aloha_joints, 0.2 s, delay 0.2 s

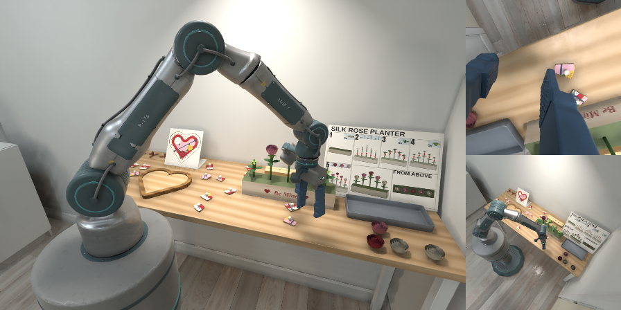R joints 61 35 97 -1 47 -20, 308 -500 116, -1 -1 -100, 65 76 -1, 57. Torso joints 156. Base. Camera -392 -472 600, 87 25 -41, 27 -96 -2
[1.060, 0.615, 1.701, -0.012, 0.819, -0.342, 0.63, 0.156, 0.000, 0.000, 0.000]

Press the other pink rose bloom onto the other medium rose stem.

[1.058, 0.611, 1.706, -0.012, 0.818, -0.340, 0.63, 0.156, -0.008, -0.113, -0.001]
